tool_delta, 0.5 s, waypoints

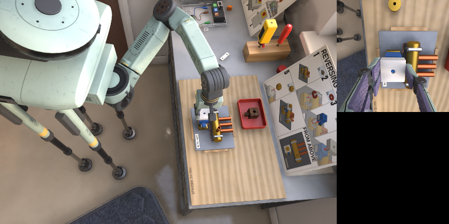R 141 936 407, 0 100 0, 100 0 8, 43. Base. Camera 1053, 0 92 40, 100 0 0

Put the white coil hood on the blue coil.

R499500510500500500494 B500500500
